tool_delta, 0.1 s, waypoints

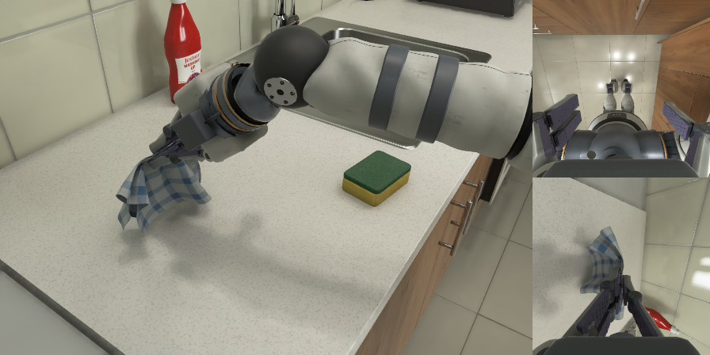R -120 312 483, -63 64 44, -52 -77 37, 3. L 494 239 163, 0 100 0, -82 0 58, 120. Camera 456, 0 59 81, 100 0 0

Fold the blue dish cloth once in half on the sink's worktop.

R501498499502500500497 L500500500
